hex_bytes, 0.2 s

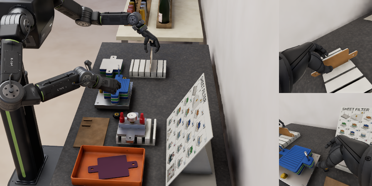R -137 908 1409, 5 77 64, 100 0 -8, 35, tips 13 7 104, 13 72 105, 5 37 63, -8 34 55, -18 33 50. L 52 959 1856, -3 94 -34, -100 0 8, 35, tips 13 -15 105, 20 -63 106, 5 -63 105, -8 -34 55, -18 -33 50. Base. Camera 1882, -1 56 83, 100 1 0

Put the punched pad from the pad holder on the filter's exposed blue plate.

800800800800800800911800800800800800800800800800800800800800800800800800800800800800A668007EC8008008058008007FD800800800800800800800800800800
